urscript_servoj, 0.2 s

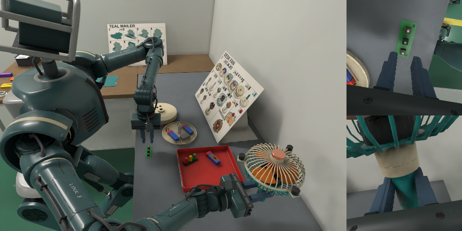R joints 92 56 -121 100 -38 -47 -46, 642 -280 127, 99 13 1, 13 -99 -1, 29. L joints 102 21 -103 125 94 -77 8, 298 34 58, 0 1 -100, -100 8 0, 22. Torso joints 305. Base. Camera 332 -642 673, 8 80 -59, 100 -10 1
servoj([1.5982, 0.9742, -2.1188, 1.7431, -0.6645, -0.8245, -0.8000]) # right
rq_move(189) # right
servoj([1.7772, 0.3667, -1.8048, 2.1822, 1.6463, -1.3387, 0.1344]) # left
rq_move(204) # left
set_torso([0.305])
set_base([0.000, 0.000, 0.0000])

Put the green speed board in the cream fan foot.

servoj([1.5960, 0.9736, -2.1184, 1.7432, -0.6676, -0.8278, -0.7991]) # right
rq_move(255) # right
servoj([1.7397, 0.3162, -1.8515, 2.1492, 1.5890, -1.3006, 0.1654]) # left
set_torso([0.306])
set_base([0.000, 0.000, -0.0002])
